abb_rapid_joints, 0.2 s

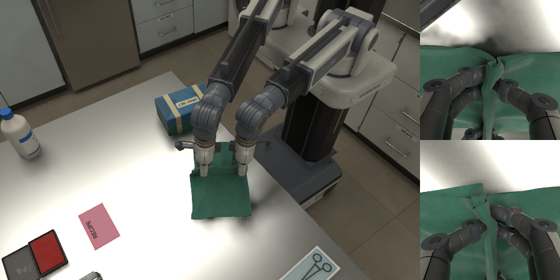R joints -34 90 273 -3 -90 158, 632 209 915, 3 -4 -100, -55 -83 2, 0, tips 0 -7 143, 12 8 145, -12 8 144. L joints 13 90 70 4 -87 -137, 542 269 917, 6 -6 -100, 56 83 -2, 0, tips 0 7 143, 12 -7 145, -12 -8 145. Torso joints 655. Camera 963 734 1810, -36 -53 -77, -82 57 0
T_ROB_R: MoveAbsJ [-34.2,89.6,273.2,-3.0,-89.6,157.8], vmax, fine, tool0;
T_ROB_R: g_MoveTo 0.0;
T_ROB_R: Set_thumb [0.0,-7.0,142.8];
T_ROB_R: Set_index [11.5,7.6,144.7];
T_ROB_R: Set_middle [-11.5,7.8,144.2];
T_ROB_L: MoveAbsJ [13.3,89.6,70.3,4.0,-87.1,-137.4], vmax, fine, tool0;
T_ROB_L: g_MoveTo 0.0;
T_ROB_L: Set_thumb [0.0,7.1,143.4];
T_ROB_L: Set_index [11.5,-7.0,144.6];
T_ROB_L: Set_middle [-11.5,-8.0,145.1];
Set_torso [655.0];

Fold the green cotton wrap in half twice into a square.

T_ROB_R: MoveAbsJ [-34.1,90.5,272.2,-3.1,-90.4,157.8], vmax, fine, tool0;
T_ROB_R: Set_thumb [0.0,-0.4,139.8];
T_ROB_R: Set_index [11.5,3.0,142.6];
T_ROB_R: Set_middle [-11.5,2.9,142.3];
T_ROB_L: MoveAbsJ [13.3,90.6,69.4,4.0,-88.2,-137.3], vmax, fine, tool0;
T_ROB_L: Set_thumb [0.0,-0.6,140.0];
T_ROB_L: Set_index [11.5,-1.2,142.4];
T_ROB_L: Set_middle [-11.5,-1.3,142.2];
